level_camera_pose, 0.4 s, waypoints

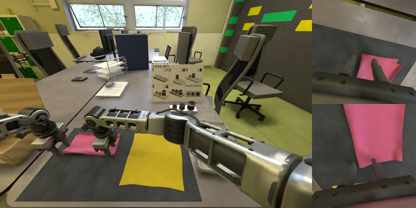R -213 468 289, 0 100 0, 0 0 100, 42. L -438 466 288, 0 100 0, 0 0 100, 42. Base. Camera 498, 0 58 82, 100 0 0
R447617322500600500500500600042 L390616322500600500500500600042 B500500500

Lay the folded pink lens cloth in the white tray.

R448617322500600500501500600042 L391616325500600500501500600042
